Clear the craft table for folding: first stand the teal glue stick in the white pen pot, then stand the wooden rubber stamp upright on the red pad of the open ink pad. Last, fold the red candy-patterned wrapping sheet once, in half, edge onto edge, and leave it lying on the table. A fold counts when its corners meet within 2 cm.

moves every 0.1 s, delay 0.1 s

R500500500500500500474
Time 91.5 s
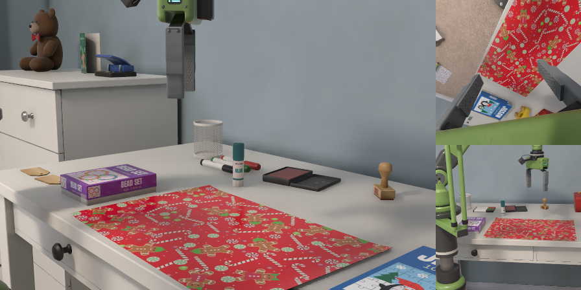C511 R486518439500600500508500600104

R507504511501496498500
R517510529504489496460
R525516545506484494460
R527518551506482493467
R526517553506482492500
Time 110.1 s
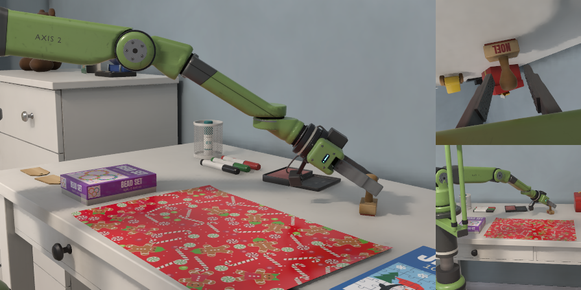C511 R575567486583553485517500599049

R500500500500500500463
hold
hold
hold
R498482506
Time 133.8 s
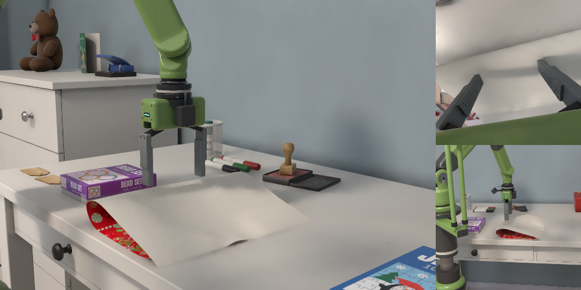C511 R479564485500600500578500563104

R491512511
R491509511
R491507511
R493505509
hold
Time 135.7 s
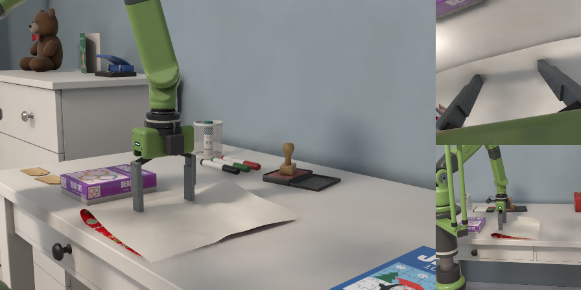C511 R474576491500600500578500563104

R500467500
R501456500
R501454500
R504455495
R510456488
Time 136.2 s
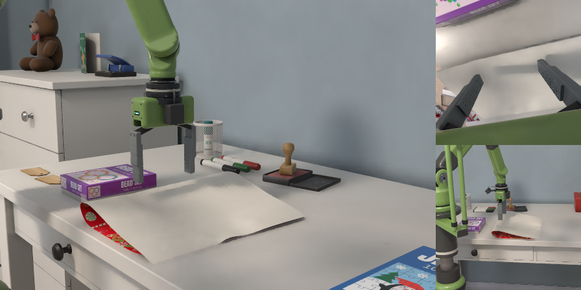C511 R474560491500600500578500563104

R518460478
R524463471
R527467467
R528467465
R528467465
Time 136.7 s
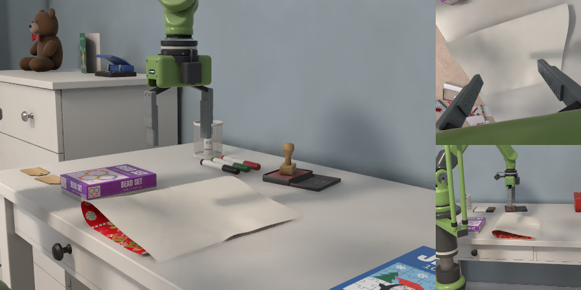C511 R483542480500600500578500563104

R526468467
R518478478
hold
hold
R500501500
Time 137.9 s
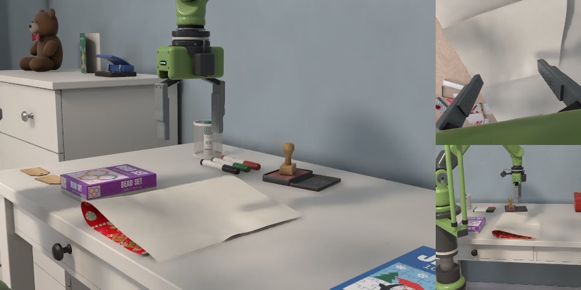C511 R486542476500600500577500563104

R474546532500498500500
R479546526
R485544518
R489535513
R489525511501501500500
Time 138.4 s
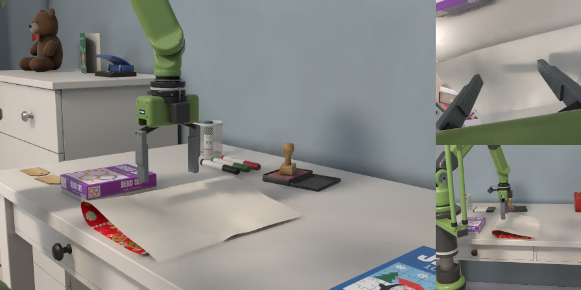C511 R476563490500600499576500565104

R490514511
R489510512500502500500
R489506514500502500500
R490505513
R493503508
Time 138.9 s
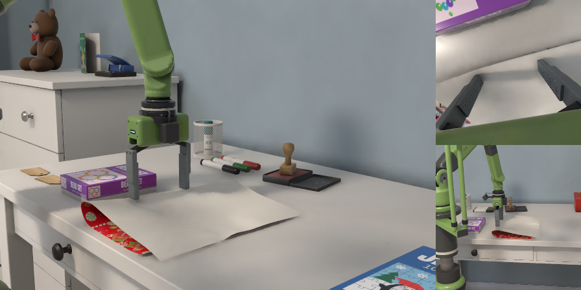C511 R471571495500600500577500563104

hold
R499500501
hold
hold
hold
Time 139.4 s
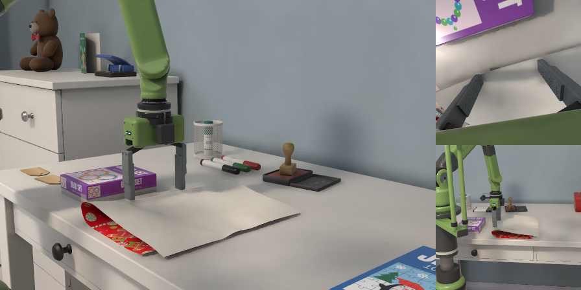C511 R469572498500600500578500563104

hold
R501486499
R502474497
R509472489
R514481482
R514491484
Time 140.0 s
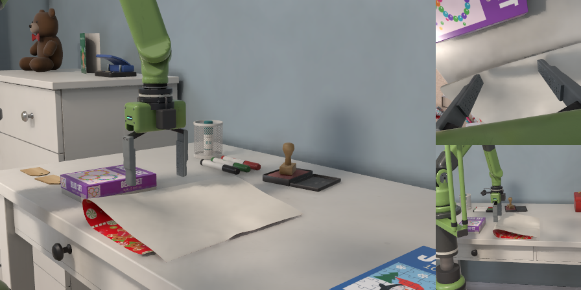C511 R471564495500600500578500563104

hold
hold
hold
hold
R500511500500499500500
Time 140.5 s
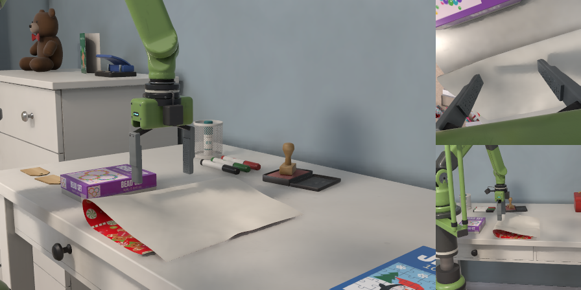C511 R473563492500600500578500563104

R501521500500497500500
R502529500500495500500
R501526501500495500500
R498518504
R495508507500500500500
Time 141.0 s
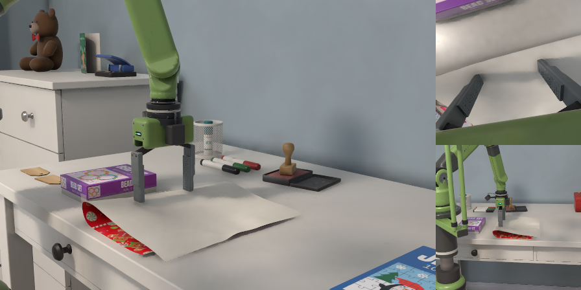C511 R474573492500600500574500567104

R493501508500502500500
R492499508500503500500
R492499508500503500500
R492500509500503500500
R495500506
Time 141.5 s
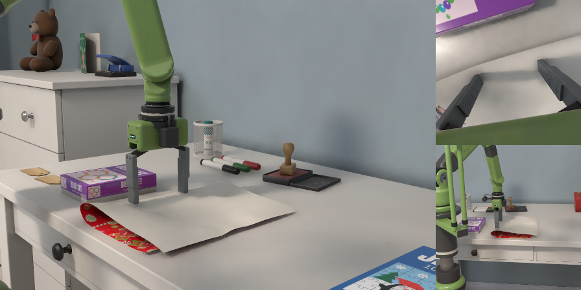C511 R470573496500600500576500565104

hold
hold
hold
hold
hold
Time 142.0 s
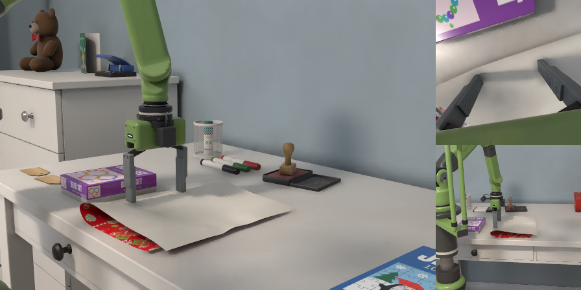C511 R469573497500600500577500564104

hold
hold
hold
hold
hold
R500487500
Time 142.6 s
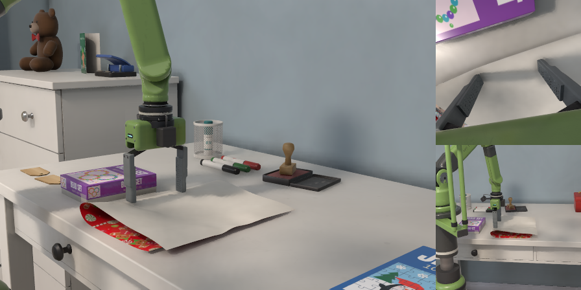C511 R469573497500600500577500564104

R501476498
R506472489500498499500
R512481479500496500500
R518488471500495500500
R520493469500495500500
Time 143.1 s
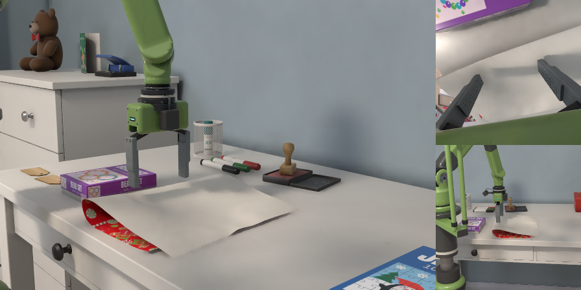C511 R472565492500600500575500566104

R514496478
hold
hold
hold
hold
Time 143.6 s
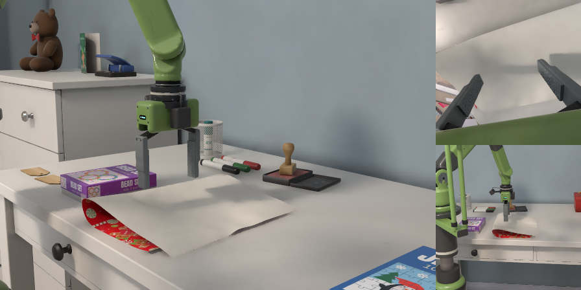C511 R477563485500600500573500569104

hold
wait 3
R504512497500497500500
R507524494500495500500
R506530494
R504525497500498500500
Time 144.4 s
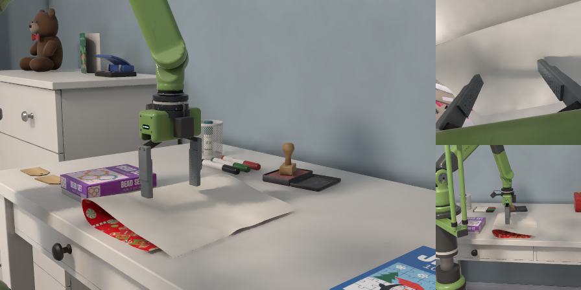C511 R478569484500600500570500572104

R501521499
R500519501
R494512506500502500500
R489506512500503500500
R485500515500504500500
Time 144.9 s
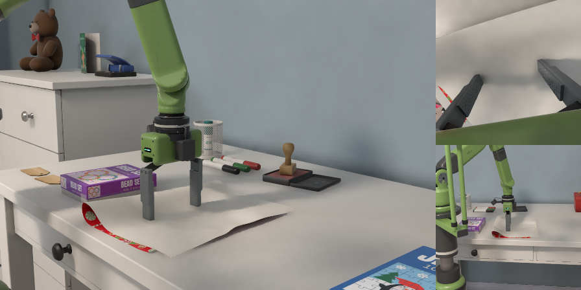C511 R478577485500600500570500571104

R485500515500504500500
R485500516500504500500
R485500516500505500500
R485500516500505500500
R486500514500504500500
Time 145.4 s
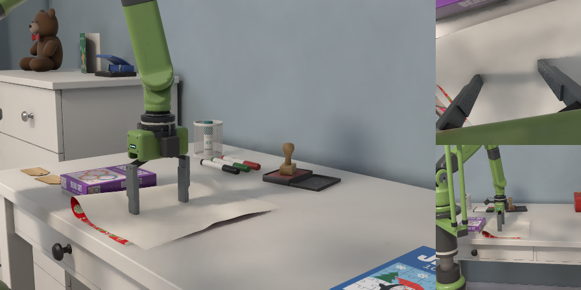C511 R471577492500600500575500566104

R490500510
R496500505500501500500
hold
hold
hold
R498500502500501500500
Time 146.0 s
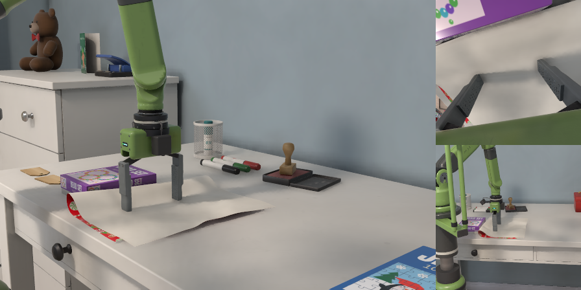C511 R467577496500600500577500564104

R496500505
R495500507500502500500
R495500508500502500500
R494500508500503500500
R494500507
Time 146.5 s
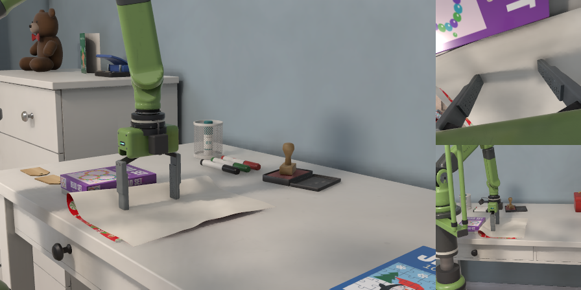C511 R466577498500600500578500562104

R496501504
R498501502
hold
hold
hold
R506500494
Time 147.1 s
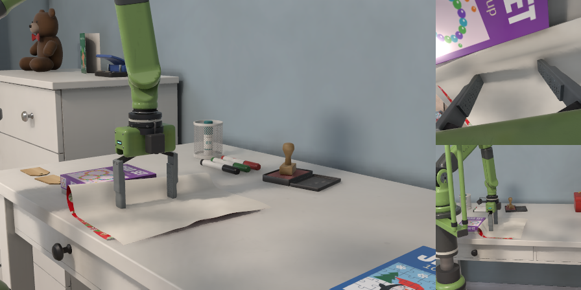C511 R464577500500600500579500561104

R513500489500499500500
R518500485
R518500485500498500500
R518500484500498500500
R518500484500498500500
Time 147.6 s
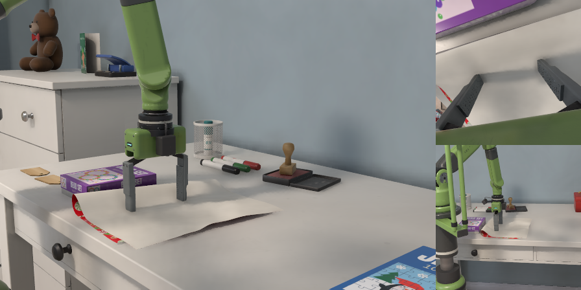C511 R471577494500600500578500562104

R518500484500498500500
R517498486500497500500
R512482490500495500500
R506466495500492500497
R504457496500488499500
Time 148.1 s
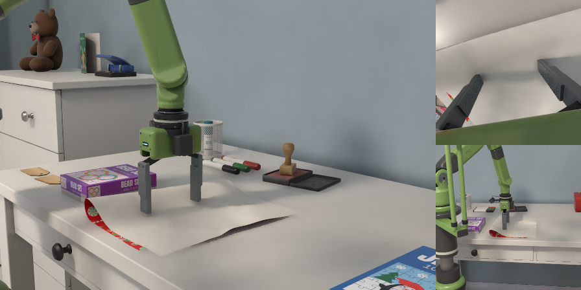C511 R478573488500600500575500567104

R504463494500485500491
R507476491500482500494
R509489489500481500500
R511498488500480500497
R511501487500479500491
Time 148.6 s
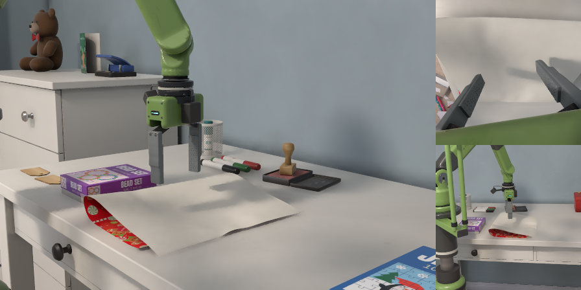C511 R481561484500600500554500584098

R512502487500479500500
R511502487500479500487
R511502487500479500500
R511502487500479500496
R511503486499479500500
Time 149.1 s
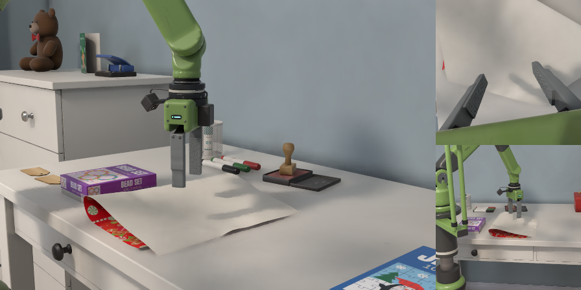C511 R486561478500600501523499597082

R511502486499479500495
R511502487500479500500
R511502487500479500496
R511502487500479500500
R512502487500479500495
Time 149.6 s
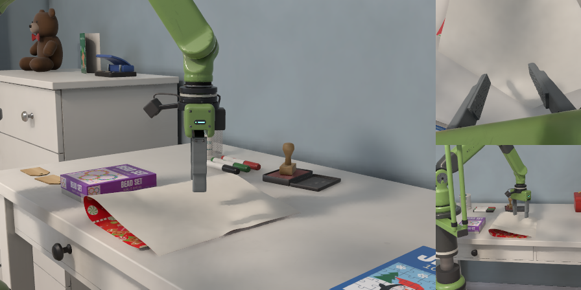C511 R491563472500600500489500599071

R512502486500480500500
R511502487500480500496
R511502487500479499500
R511502487500479500495
R512502487500479500500
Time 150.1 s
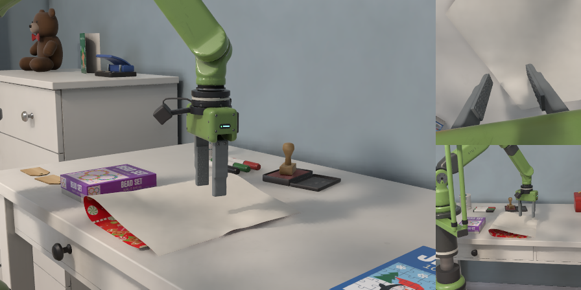C511 R496564466500600500456500590060

R511501488500480500500
R507502492500487499500
hold
R501500499500499500500
hold
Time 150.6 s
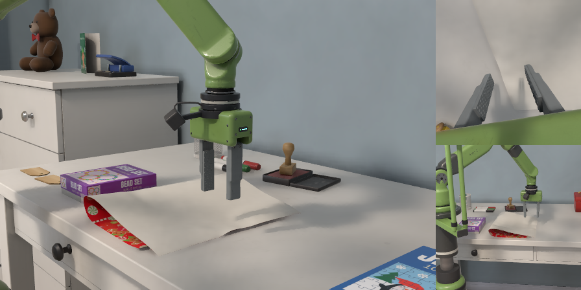C511 R500564462500600500437500578057

R500500500
hold
hold
R500518500500499500516
R501534500500498500500
R500538500
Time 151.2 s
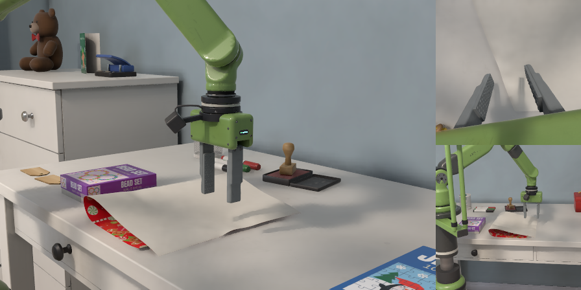C511 R500568462500600500437500577059

R501526500
R500516500
R500512500500500500492
R499507501499500499500
R498503502498500498488
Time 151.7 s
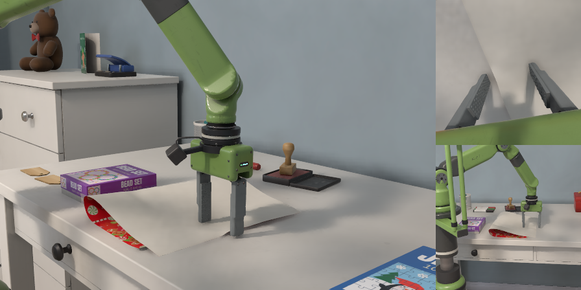C511 R500578462500600500436500577073

R497499503493500495500
R498497502489500492495
R499496502488500490500
R499496501489500490495
R499496502489500490500
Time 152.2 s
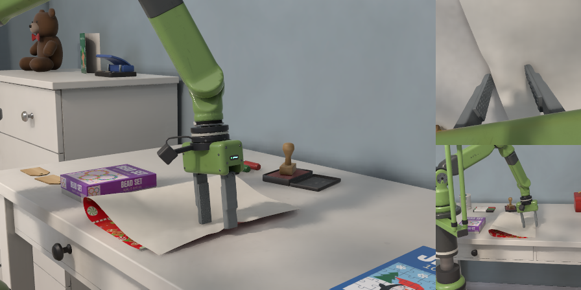C511 R499578462510599487437517576055

R498497502489500491497
R499497503490500491500
R499498501491501492496
R499499501491501492500
R499499501491501492496
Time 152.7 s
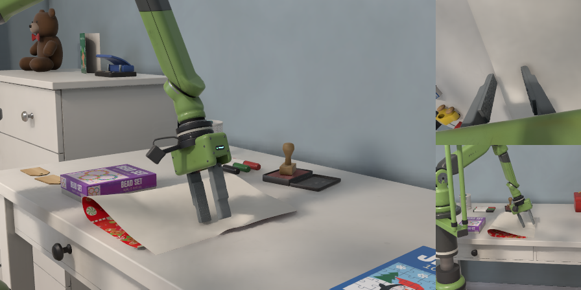C511 R498576463524593471440537571045

R499499502491500492500
R500499502492500493500
R500500501495500495500
hold
hold
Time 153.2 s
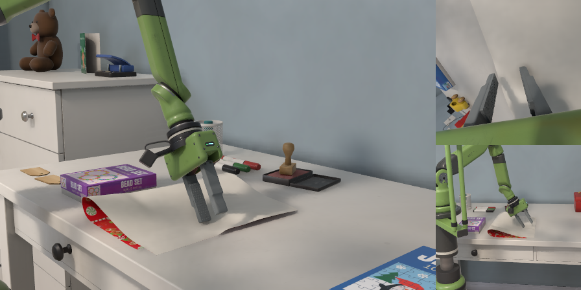C511 R498576464533586461445551566041

hold
R500502499502500503515
R501502498506500506522
R502502496509500508500
R503502496510500508500
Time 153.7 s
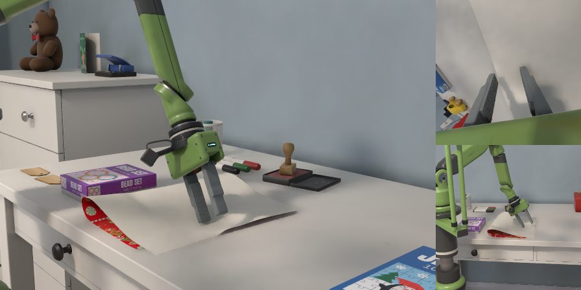C511 R498576464529589464443546568044

R502503496510500509500
R502506497510500509500
R502507497511500510500
R502508498512500510500
R501508499513500511500
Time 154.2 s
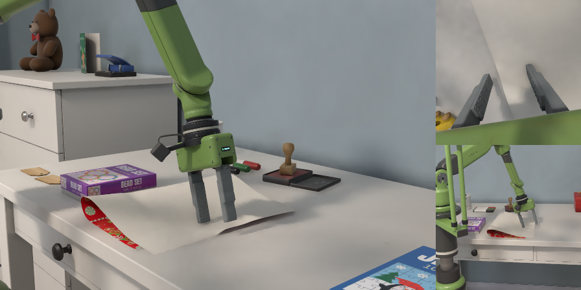C511 R499576462516597480438525575062

R501508500514500511500
R501508501514499511500
R501507502513499510491
R499505503509500507500
R498504503505500503500
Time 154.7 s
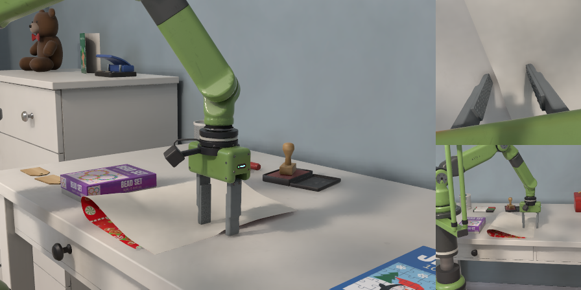C511 R499579463498600501436498577061

hold
R498502502500500499500
R498501501495500496500
R499499500489500492500
R500496499486500489500
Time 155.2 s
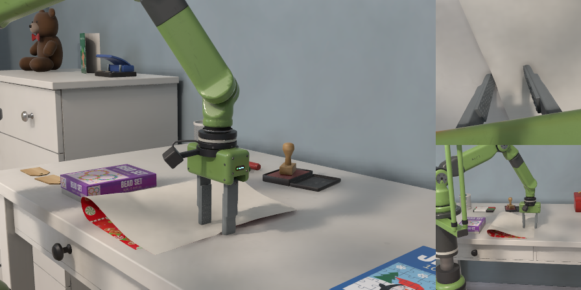C511 R498579463501600499436501577053

R501496500486500488500
R501496500488500489500
R501497500488500490500
R500497500489500490500
R500498501489500491500
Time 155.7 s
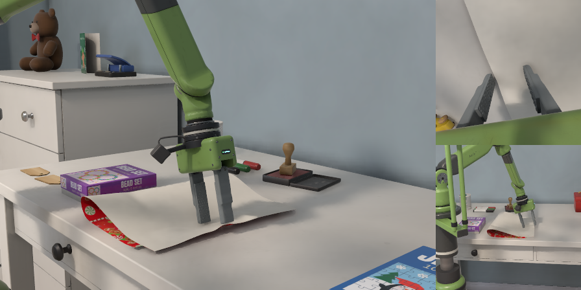C511 R498577463517596478439528574053

R500498501490500491500
R500498500490500491497
R500499500490500492500
R500500501491500493493
R500501502493500494500
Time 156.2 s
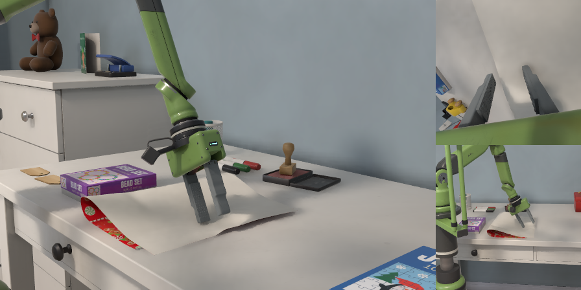C511 R498576463530588464444547568046

hold
hold
hold
hold
R501497501502500502516
R503493502504500504528
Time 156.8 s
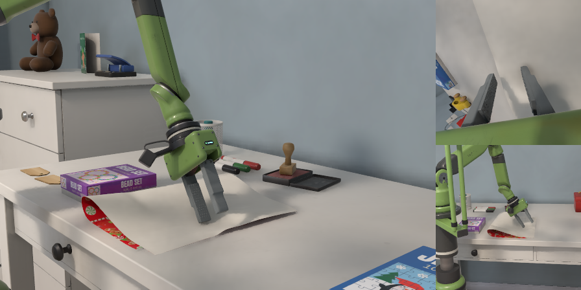C511 R498575464534585460446553566044

R503489502507500506500
R501489502509500508539
R500490501510500508500
R500493502511500508529
R499496501511500509500
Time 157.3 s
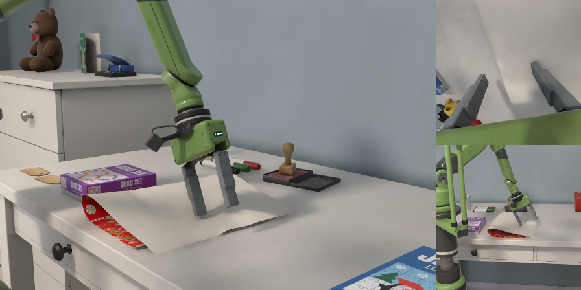C511 R498571465524593471441538571088

R499499501511500510509
R499503501512500511500
R499506502514499512500
R499509503516499513500
R498510504516499512500
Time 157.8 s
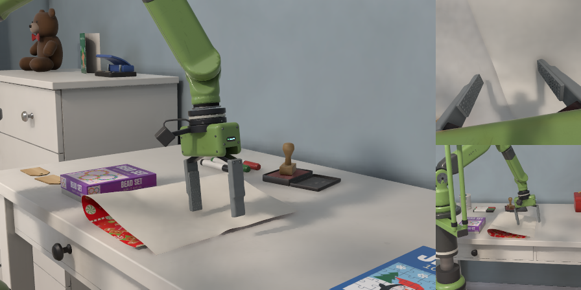C511 R498571465507599490437513576104

R499507503511500508500
hold
hold
hold
hold
R503504507
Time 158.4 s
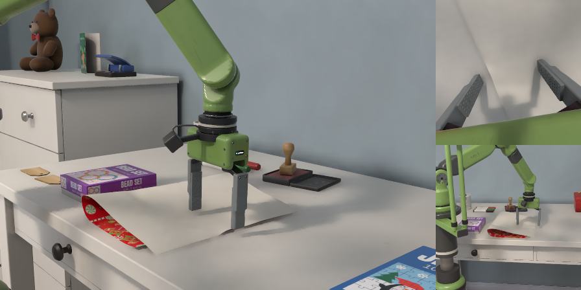C511 R498574466498600502436497577104

R506509513
R505512512
R502511505
R500507501
hold
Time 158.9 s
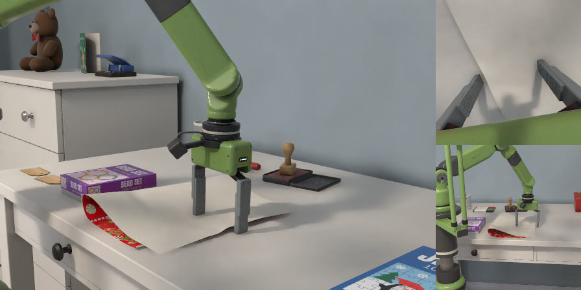C511 R499577469498600502436498577103

R500503501501499500495
hold
hold
hold
R498502501501500501494
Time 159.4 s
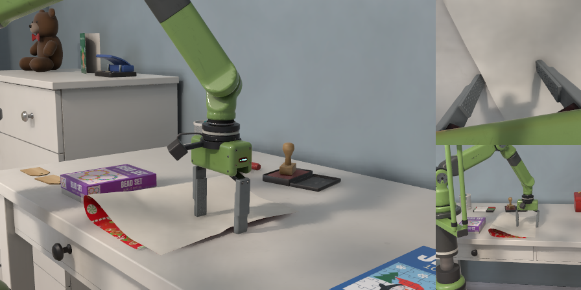C511 R500578469499600501436498577098

R498503502
R497502503501500501494
R496503504
R496502504
R496503504
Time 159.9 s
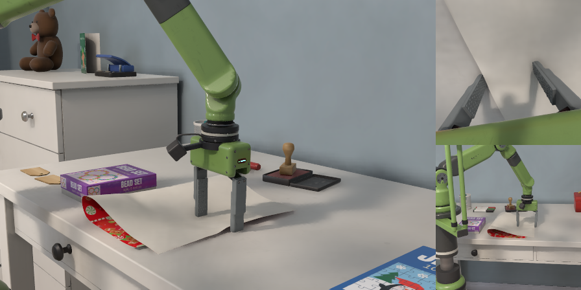C511 R499578470499600502436498577086

R496503504
hold
hold
hold
R498500501501500501494
R497498499501501501490
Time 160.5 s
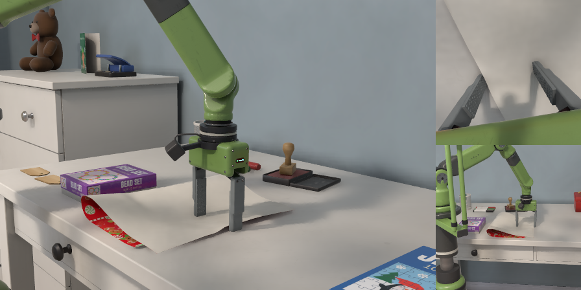C511 R499578471499600501436499577086

R496498498501503501490
R495499497501505500490
R494500498501505500500
R494501498500505500500
R496500499
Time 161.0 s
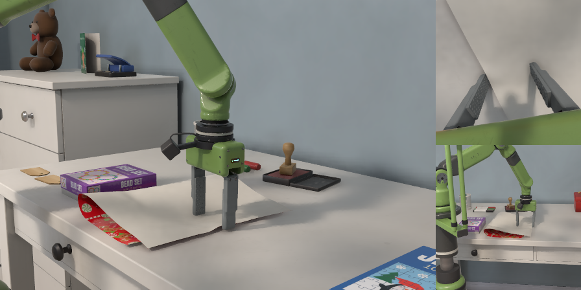C511 R496578470499600502440497580076

hold
R499500500
R500500500500500501506
hold
hold
